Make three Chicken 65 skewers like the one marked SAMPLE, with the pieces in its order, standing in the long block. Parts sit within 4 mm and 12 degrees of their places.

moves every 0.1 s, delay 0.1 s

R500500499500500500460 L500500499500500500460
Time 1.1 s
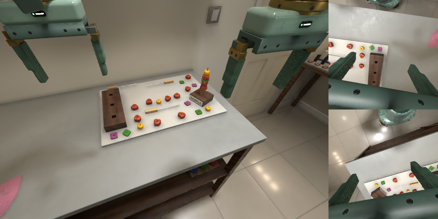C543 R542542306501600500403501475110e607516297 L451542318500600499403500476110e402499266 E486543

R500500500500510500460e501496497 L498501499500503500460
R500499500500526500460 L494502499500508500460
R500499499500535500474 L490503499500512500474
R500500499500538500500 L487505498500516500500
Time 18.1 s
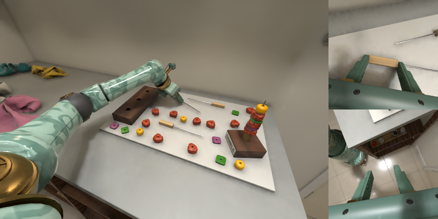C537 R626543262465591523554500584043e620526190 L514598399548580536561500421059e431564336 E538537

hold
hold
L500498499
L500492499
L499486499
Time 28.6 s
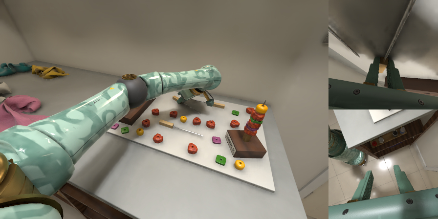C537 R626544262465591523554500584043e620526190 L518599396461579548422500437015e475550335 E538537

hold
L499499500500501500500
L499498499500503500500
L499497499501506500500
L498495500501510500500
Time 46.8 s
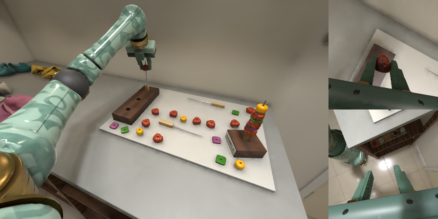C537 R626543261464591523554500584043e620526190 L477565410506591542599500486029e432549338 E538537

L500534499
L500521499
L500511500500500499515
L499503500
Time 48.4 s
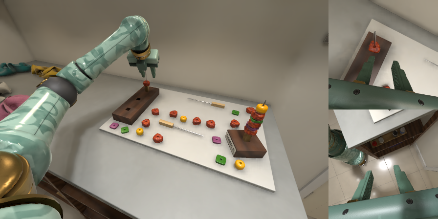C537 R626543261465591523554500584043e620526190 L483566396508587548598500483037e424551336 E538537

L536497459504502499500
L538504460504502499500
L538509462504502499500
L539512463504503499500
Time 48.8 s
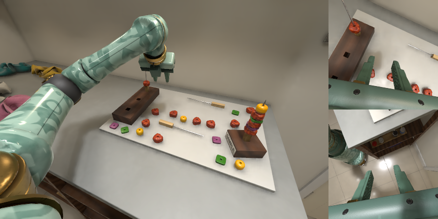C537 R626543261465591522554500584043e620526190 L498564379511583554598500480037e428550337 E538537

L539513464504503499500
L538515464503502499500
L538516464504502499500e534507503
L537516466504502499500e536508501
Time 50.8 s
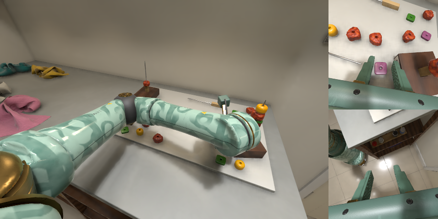C537 R626543262464591523554500584043e620526190 L546594336524571567594500467037e471564335 E538537

L500514499
L499509499
L499504500
hold
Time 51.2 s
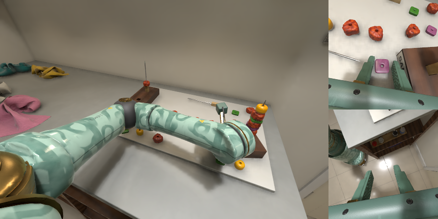C537 R626543261465591523554500584043e620526190 L546599336524571567594500466037e470568334 E538537

hold
hold
L500501500500500500487
hold
hold
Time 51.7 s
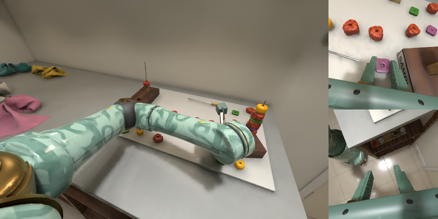C537 R626543262465591523554500584043e620526190 L546599336524570567594500466028e470568334 E538537

hold
L498498501499501500495
L495492504
L489484509500501500500
L482478515501502500500
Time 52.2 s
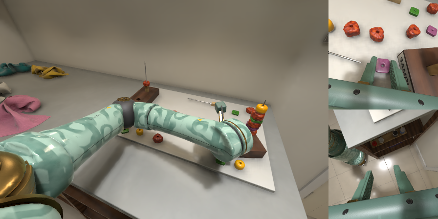C537 R626543261464591522554500584043e620526190 L545598336524571566594500465028e468567334 E538537

L475476522500502500500
L471476527500503500500
L469476529500503500500
L467476529500503500500
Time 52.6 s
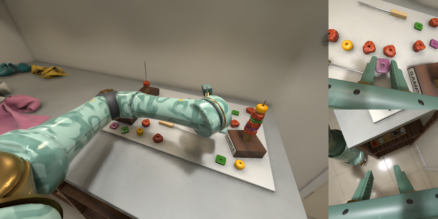C537 R626543261464591523554500584043e620526190 L535588346527571565592500462027e455562338 E538537

L467476529500503500500
L467478530500503500500
L467479530500503500500
L466478530501503500500
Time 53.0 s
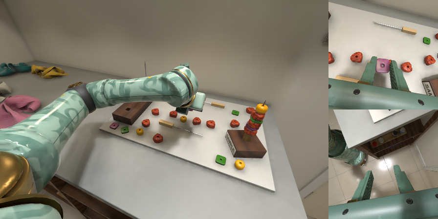C537 R626543262464591523554500584043e620526190 L521578359530571564591500458027e436557338 E538537

L466478530501503500500
L466479531500503500500
L467479531500503500500
L467480530501503499500
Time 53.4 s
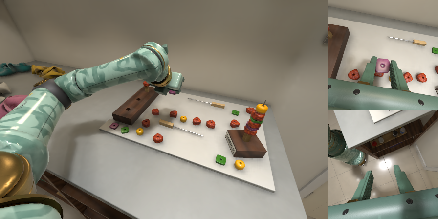C537 R626543262464591523554500584043e620526190 L506569372533571562588500453027e419552334 E538537

L467480530501503499500
L466479530500503500500
L466480530500503500500
L466480531501502500500
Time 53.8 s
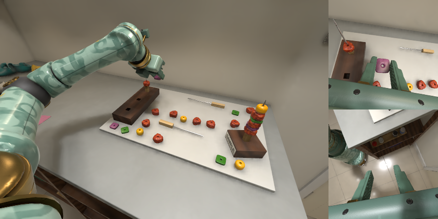C537 R626543262464591523554500584043e620526190 L491560386536571561586500449027e409548329 E538537

L468481529501502500500
L470482526500503500500
L476486521
L483489515501501500500
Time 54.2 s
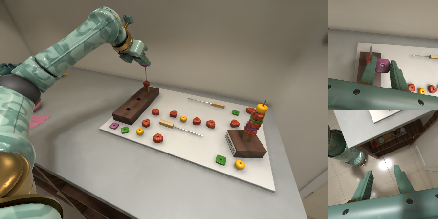C537 R626543262465591523554500584043e620526190 L477552399539571559584499445027e405546327 E538537

L490493509
L496497503
hold
hold
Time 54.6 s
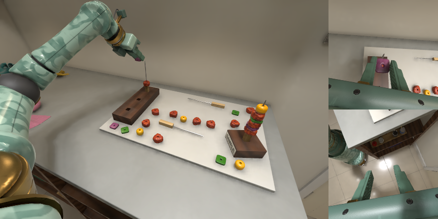C537 R626543261465591523554500584043e620526190 L472549403540570559583500444027e405545327 E538537

L507500510
L513501519
L513502517
L508503510
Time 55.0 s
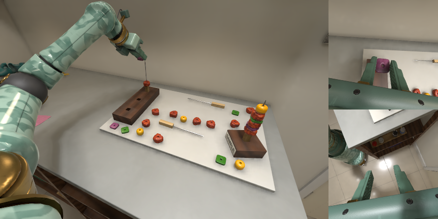C537 R626543262465591523554500584043e620526190 L475549408540571559583500444027e410546330 E538537

L503504504
L500506501500500500500
L500509500
L500511500
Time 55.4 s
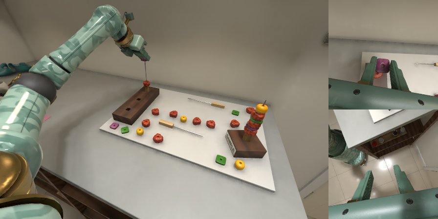C537 R626543262465591523554500584043e620526190 L478552411540571559583500444027e413547332 E538537

L499517499
L499524499
L500532500
L500538500
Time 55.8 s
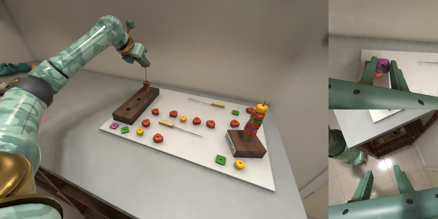C537 R626543262465591523554500584043e620526190 L477560410539571559583500444027e410549330 E538537

L500535500
L500527499
L500516499
L500508500500500500516
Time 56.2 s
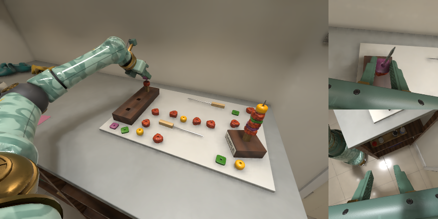C537 R626543261464591523554500584043e620526190 L478574410540571559583500444027e407553328 E538537

hold
hold
L499499499
hold
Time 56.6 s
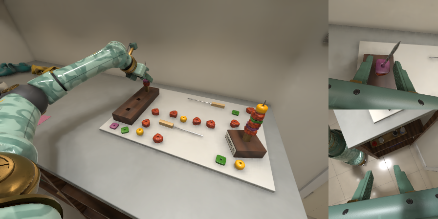C537 R626543262465591523554500584043e620526190 L478577411539571559583500444043e407553327 E538537

hold
hold
L496489493499503501500
L493478484498506502500
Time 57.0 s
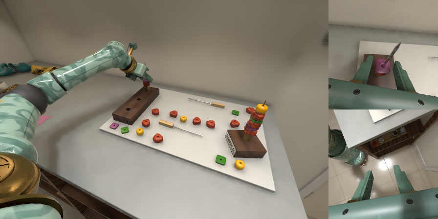C537 R626543261465591522554500584043e620526190 L477576410540571558583500444043e406553327 E538537

L497472472497508503500
L507475464495509504500
L522487462495510504500
L536502463495510504500
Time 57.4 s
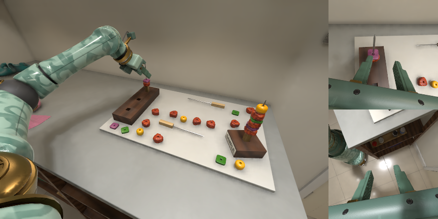C537 R626543262465591523554500584043e620526190 L478565398543575550575500434043e403549326 E538537

L542511466495510505500
L543514468495510505500e523505513
L543515469496510504500
L542514469496510504500
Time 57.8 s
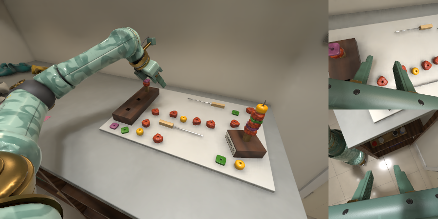C537 R626543262465591522554500584043e620526190 L497571383544581538565500424043e411551330 E538537

L541514470496510505500
L542515470497511505500
L541515470497510505500
L540515470497510505500
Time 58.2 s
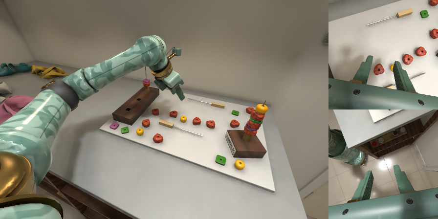C537 R626544262465591522554500584043e620526190 L515578370543586527552500415043e424554336 E538537

L537516473497509504500
L531518478498508504500
L521517484499506503500
L510514492499504502500
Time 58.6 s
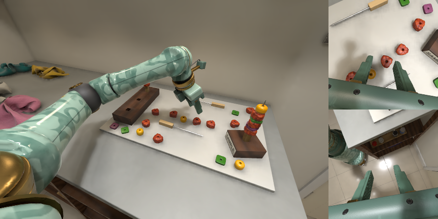C537 R626544262465591522554500584043e620526190 L530585359540590518540500408043e439558339 E538537

L503508496
hold
hold
hold
L500506500
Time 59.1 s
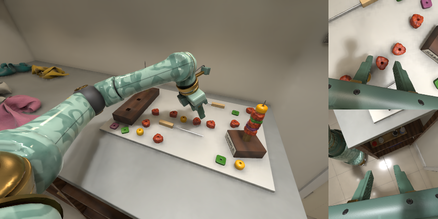C537 R626544262465591523554500584043e620526190 L532588358539591516538500408043e442559339 E538537

L500512500
L500516499
L500517499
L500515499
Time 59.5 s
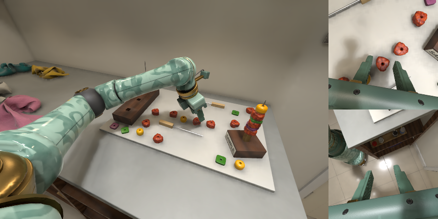C537 R626544262464591523554500584043e620526190 L532593358539591516538500408043e442562338 E538537

L500513499
L500509500
L499505500
hold
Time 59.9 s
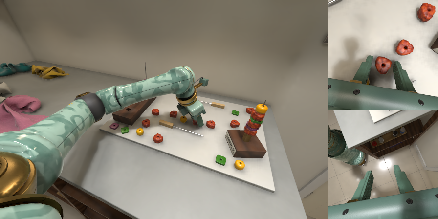C537 R626544262465591523554500584043e620526190 L532599358539591516538500408043e441565337 E538537

hold
L500499500500500500481
hold
hold
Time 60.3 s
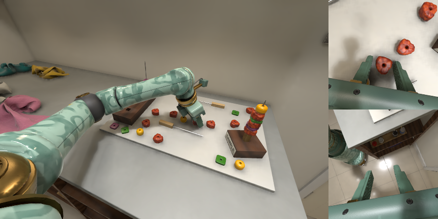C537 R626544262465591523554500584043e620526190 L532599358539591516538500408033e441565337 E538537

hold
L499498500
L497492501500497500500
L493485505500494500500
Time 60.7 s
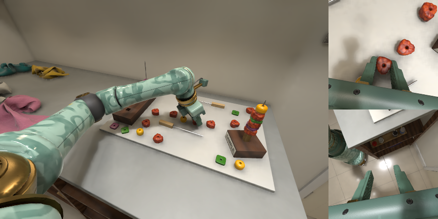C537 R626544262465591522554500584043e620526190 L532599358539591516539500408028e441565337 E538537

L485478511500490500500
L477472517500487500500
L469468523500484500500
L465467527500482500500
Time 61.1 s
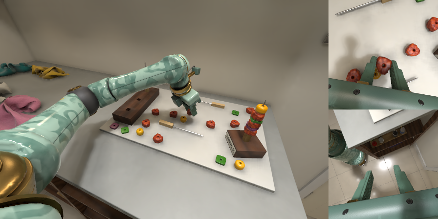C537 R626544262464591523554500584043e620526190 L524589364536591523554500416028e438560338 E538537

L464468528500481500500
L464469528500481500500
L463470528500481500500
L463471528500482501500
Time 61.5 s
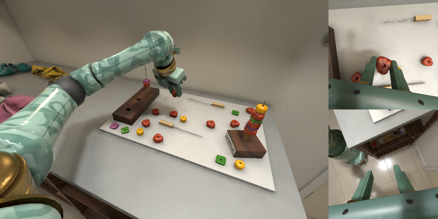C537 R626544262464591523554500584043e620526190 L509575377528590532575499434028e430551338 E538537

L463470529500482501500
L463470530500481500500
L463472529500481500500
L463472528500482500500
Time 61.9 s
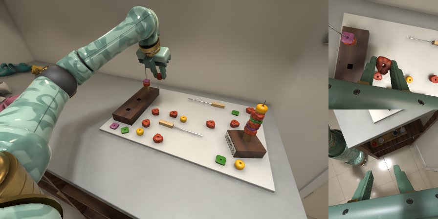C537 R626544262465591523554500584043e620526190 L492562390518591538591499458028e426544337 E538537

L465474527501483500500
L470478523501485501500
L477483518501488501500
L485488512501492500500
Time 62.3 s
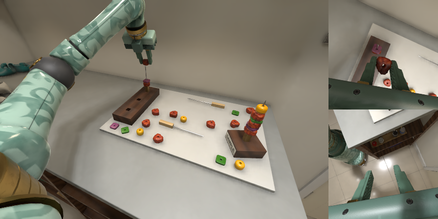C537 R626544262465591523554500584043e620526190 L478552401508591541598500481028e426539337 E538537

L492494506
L497497501500499500500
hold
hold
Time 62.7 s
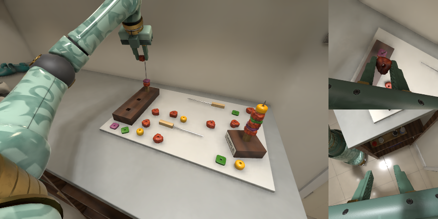C537 R626544262465591523554500584043e620526190 L475549403506591542599500486028e427537337 E538537

hold
hold
L502500509
L504500518
L505502517
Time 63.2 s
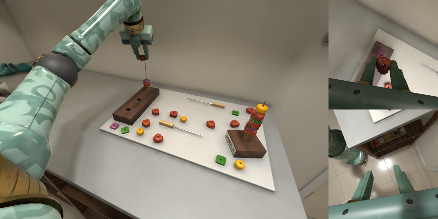C537 R626543262465591523554500584043e620526190 L476550406506591541599499486028e429537338 E538537

L503503512
L501504505
L500506501
L499508500
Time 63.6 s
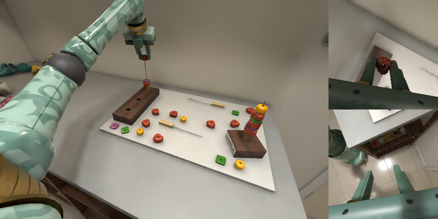C537 R626544262465591523554500584043e620526190 L477552410506591542599500486028e434537339 E538537

L499511500
L500516499
L500521499
L500529500
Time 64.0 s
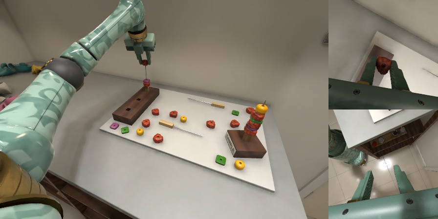C537 R626544262465591523554500584043e620526190 L477558410506591542599500486028e432540338 E538537

L500535500
L499532500
L499524499
L500514499
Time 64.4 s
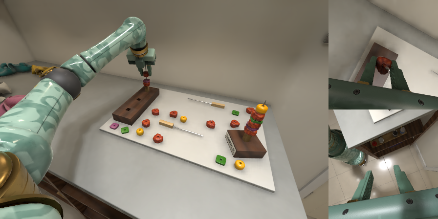C537 R626544262464591522554500584043e620526190 L477572410506591542599500486028e428546337 E538537

L500507500500500500516
hold
hold
hold
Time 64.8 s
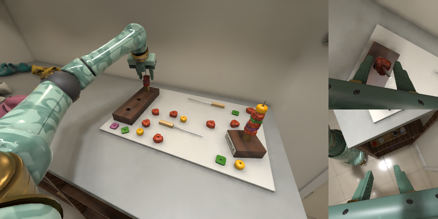C537 R626544262465591523554500584043e620526190 L477575410506591542599500486044e427548337 E538537

hold
L499500499
hold
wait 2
L499487493501501500500e494492499
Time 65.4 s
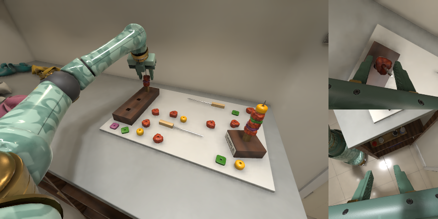C537 R626544262465591523554500584043e620526190 L477575410506591542599500486044e427548337 E538537

L499473486501502500500
L502462478502503500500
L508460474502504500500
L524472474502505500500
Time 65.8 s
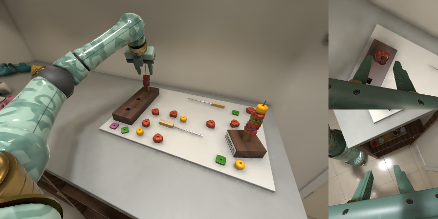C537 R626543261465591523554500584043e620526190 L477565405507590543599500483044e424544336 E538537

L541488477501505499500
L550501482501505499500
L552510486502505500500
L552514487502504500500
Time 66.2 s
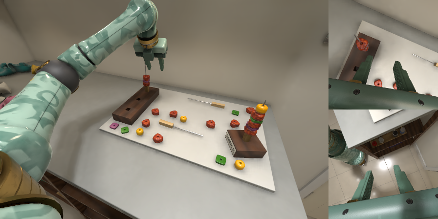C537 R626543262465591522554500584043e620526190 L492558395511588545597500476044e430541338 E538537

L551514487502504499500
L552514487502505499500
L550514488502505499500
L551514487502505499500
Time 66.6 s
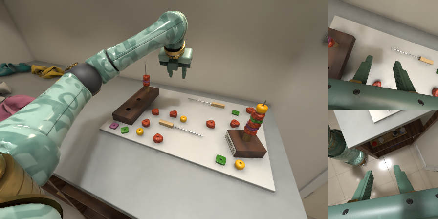C537 R626543261465591522554500584043e620526190 L515565390514587547595501470044e445544340 E538537

L551514488503505499500
L551514488503504498500
L551514488502504498500
L551513488502505499500
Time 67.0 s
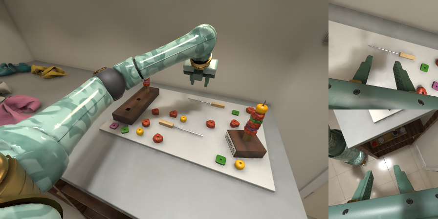C537 R626543261465591522554500584043e620526190 L538571385519585548593500463044e462547339 E538537

L552514488503505499500
L551514488503505498500
L549515488503505498500
L546516489502504499500
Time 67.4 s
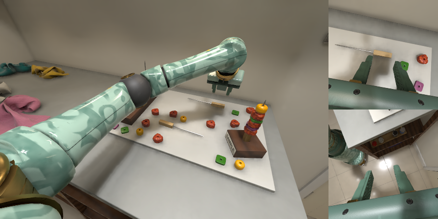C537 R626543261465591522554500584043e620526190 L561578379523584549590500457044e480549334 E538537

L538517491502504499500
L525516494502503498500
L513515497502502498500
L505509500
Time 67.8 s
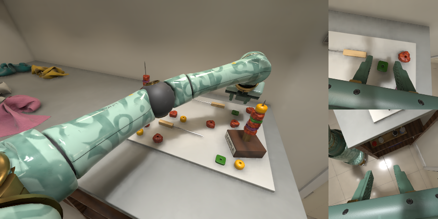C537 R626543261465591523554500584043e620526190 L577586375527583550588500452044e494550325 E538537

hold
L499499500500500500500
hold
hold
L499504499500501500500
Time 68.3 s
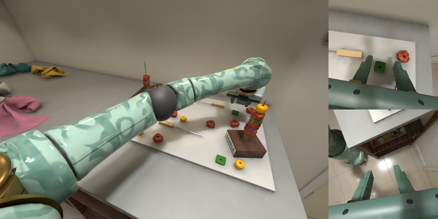C537 R626543261465591523554500584043e620526190 L579588375528582550587500451044e495551325 E538537

L498510499500503500500
L497515499500503500500
L498517498500503500500
L499515499
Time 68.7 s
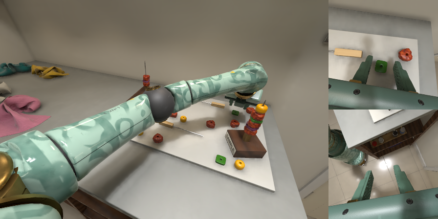C537 R626543261464591523554500584043e620526190 L578593375529582549586500449044e494554325 E538537

L499513499e497503501
L499508500
L499504500
hold
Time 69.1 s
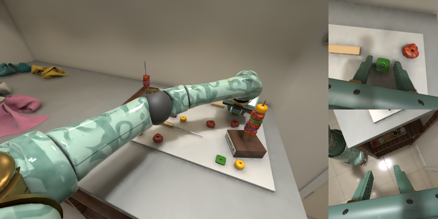C537 R626543261465591523554500584043e620526190 L578598375530582549585500447044e492556326 E538537

hold
L500499500500500500479
hold
hold
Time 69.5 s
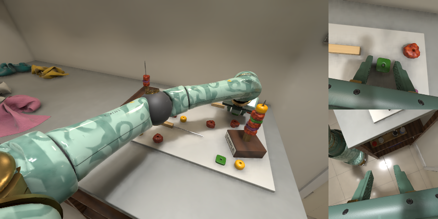C537 R626543261465591523554500584043e620526190 L578599375530582549585500447030e492556326 E538537

hold
L499498499
L495493500
L489486502
L479481505500499500500
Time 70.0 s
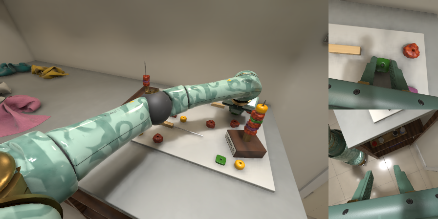C537 R626543261464591523554500584043e620526190 L577598375530582549585500447028e491556326 E538537

L469478508500498500500
L461477510499498500500
L455476512499498500500
L454477513500498500500
